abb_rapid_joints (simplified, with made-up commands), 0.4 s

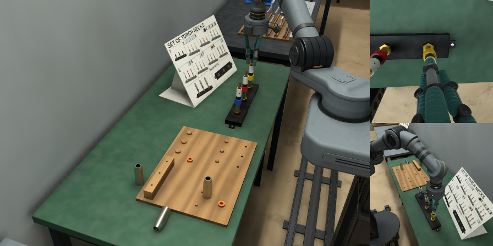R joints 37 21 54 67 -19 69 -120, 429 -498 162, 0 0 -100, 67 -74 0, 20. Torso joints 872. Base. Camera 167 1010 892, 29 -76 -58, -93 -36 0
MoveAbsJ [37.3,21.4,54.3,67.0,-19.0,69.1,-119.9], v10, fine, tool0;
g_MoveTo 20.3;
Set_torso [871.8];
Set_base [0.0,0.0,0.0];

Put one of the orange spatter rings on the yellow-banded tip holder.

MoveAbsJ [37.1,21.7,54.8,67.3,-18.7,67.9,-119.1], v20, fine, tool0;
g_MoveTo 35.6;
Set_base [0.0,0.2,0.0];
